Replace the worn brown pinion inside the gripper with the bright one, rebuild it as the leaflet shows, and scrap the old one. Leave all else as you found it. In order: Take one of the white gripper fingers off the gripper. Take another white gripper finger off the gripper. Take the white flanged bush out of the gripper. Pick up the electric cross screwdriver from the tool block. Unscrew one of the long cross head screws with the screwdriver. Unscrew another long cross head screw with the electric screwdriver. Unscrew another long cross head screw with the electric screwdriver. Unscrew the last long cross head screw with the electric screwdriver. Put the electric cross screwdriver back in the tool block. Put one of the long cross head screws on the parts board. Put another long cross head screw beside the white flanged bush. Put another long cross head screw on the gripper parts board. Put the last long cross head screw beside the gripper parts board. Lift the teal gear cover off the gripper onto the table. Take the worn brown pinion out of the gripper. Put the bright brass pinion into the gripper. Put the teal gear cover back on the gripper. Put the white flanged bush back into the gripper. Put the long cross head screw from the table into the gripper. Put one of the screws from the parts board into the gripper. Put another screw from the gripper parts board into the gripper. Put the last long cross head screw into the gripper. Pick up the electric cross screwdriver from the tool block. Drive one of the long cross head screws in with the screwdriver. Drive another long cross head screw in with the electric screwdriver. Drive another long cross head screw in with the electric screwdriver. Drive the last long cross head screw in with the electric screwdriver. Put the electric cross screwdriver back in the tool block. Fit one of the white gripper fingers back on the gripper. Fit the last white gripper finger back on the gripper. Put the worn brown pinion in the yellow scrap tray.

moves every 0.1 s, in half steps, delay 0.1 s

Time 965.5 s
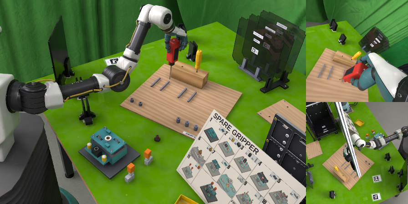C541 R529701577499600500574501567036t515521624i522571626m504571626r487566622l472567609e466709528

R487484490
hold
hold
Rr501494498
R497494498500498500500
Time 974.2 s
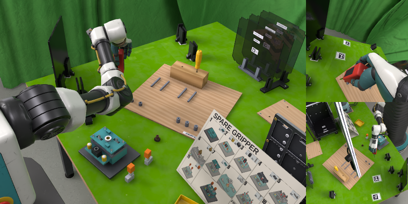C541 R468700550500600500507500600036t513520624i522569625m504571625r488566622l472567609e472665446

B476495519
B481497515
B488498510
B494499505
hold
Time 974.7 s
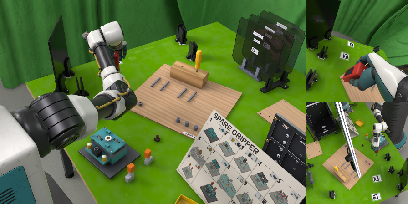C541 R463700546500600500501500600036t515519624i522569625m504570625r488565621l472567609e475665442

hold
hold
hold
hold
hold
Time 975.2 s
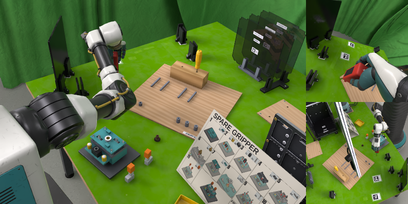C541 R463700546500600500500500600036t515519624i522569625m504570625r488565621l472567609e475665442

E507509
E522531
E539554
E545564
E536551
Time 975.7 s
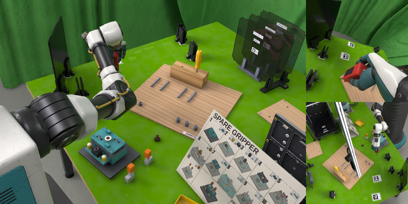C541 R463700546500600500500500600036t515519624i522569625m504570625r488565621l472567609e475665442

hold
hold
hold
hold
hold
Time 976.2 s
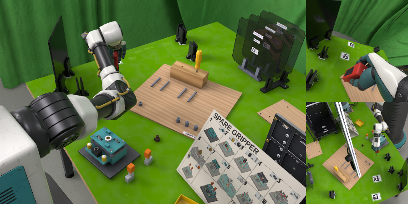C541 R463700546500600500500500600036t515519624i522569625m504570625r488565621l472567609e475665442

hold
R496494482500506500500
R491494466500512500500
R487494448500520500500
R484492438502524500500
R480494432502526500500
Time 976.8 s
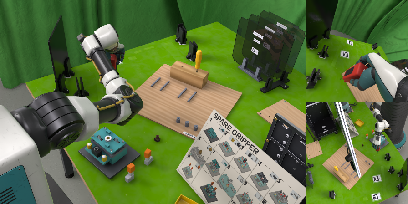C541 R461700539500600500511500599036t515519624i522569625m504570625r488565621l472567609e480667439

R478498431500526500500
R472500433498526500500t505541485r500496499
R464500435498526500500
R452502433500526500500
R446504433500526500500
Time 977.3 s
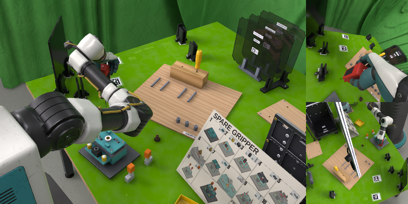C541 R454701522500600501533499594036t516520625i522570625m504570625r488564621l472567609e488671431

R444506435498526500500
R442506439498524500500
R440506439498522500500
R436506440498520500500
R433504442498518500500
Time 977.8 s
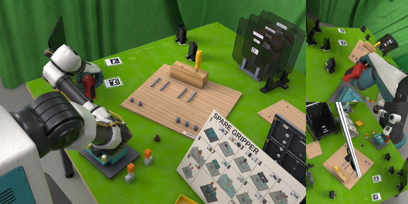C541 R440704507500600501552500585035t516520625i522570625m504570625r488564621l472567609e473685425

R433504444500518500500
R435506444500518498500
R437510444500518498500
R441516443498518500500
R447520441498518500500
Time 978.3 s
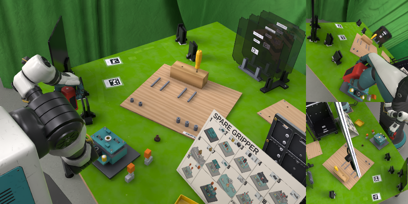C541 R424707493501600501565499576035t516520625i522570625m504570625r488564621l472567609e448696415

R449522441500518500500
R449526441500518500500
R455536451500516500500
R465548465500514500500t502541485
R475566477500514500500
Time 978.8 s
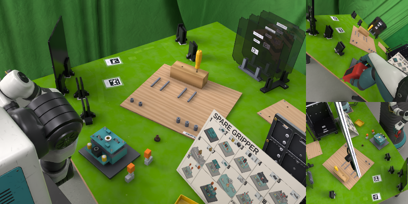C541 R411715479501600500576499565035t516520625i522570625m504570625r488564621l472567609e431699402

R484576484500512502500
R490578486500510502500
R494574488500508500500
R498574492
R502574496500502500500
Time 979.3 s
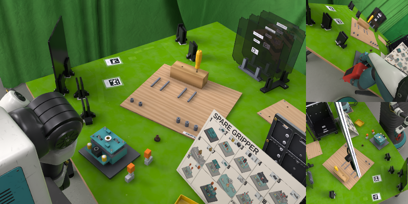C541 R408735476501600500582499558035t515520625i522570625m504570625r488564621l472567609e429701395

R506576496
R508572498
R508558498
R506538500
R504516500
